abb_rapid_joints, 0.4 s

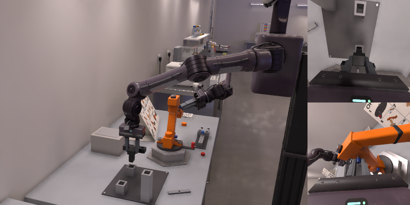R joints 63 31 -116 117 41 -51 -70, 460 74 1073, 78 51 -37, 5 -64 -77, 15. L joints 83 32 -123 40 -58 25 23, 605 385 932, 1 -5 -100, 100 9 0, 35. Torso joints 879. Base. Camera 98 1473 1525, 34 -90 -29, -93 -36 4
T_ROB_R: MoveAbsJ [63.1,31.0,-116.1,117.5,41.0,-51.4,-69.8], vmax, fine, tool0;
T_ROB_R: g_MoveTo 14.6;
T_ROB_L: MoveAbsJ [83.1,31.7,-122.9,40.4,-58.2,25.3,22.6], vmax, fine, tool0;
T_ROB_L: g_MoveTo 35.2;
Set_torso [878.8];
Set_base [0.0,0.0,0.0];

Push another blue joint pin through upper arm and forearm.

T_ROB_R: MoveAbsJ [63.3,31.4,-114.5,116.6,37.7,-50.9,-67.6], vmax, fine, tool0;
T_ROB_R: g_MoveTo 0.0;
T_ROB_L: MoveAbsJ [83.1,31.8,-122.9,40.6,-58.2,25.3,22.6], vmax, fine, tool0;
T_ROB_L: g_MoveTo 0.0;
Set_base [0.1,0.0,0.0];
